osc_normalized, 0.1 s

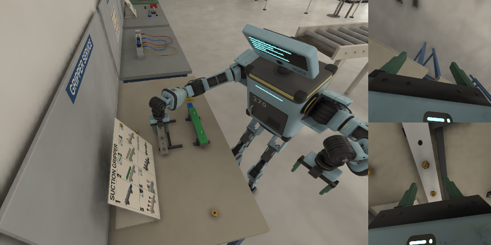R 657 -307 47, 0 0 -100, -92 38 0, 66. L 354 391 191, 0 0 -100, 0 100 0, 110. Base. Camera 980 397 877, -41 -58 -70, -82 57 1

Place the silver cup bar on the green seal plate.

[-0.003, 0.000, -0.030, 0.000, 0.000, 0.000, -0.20, 0.000, 0.000, 0.000, 0.000, 0.000, 0.000, -1.00, 0.000, 0.000, 0.000]
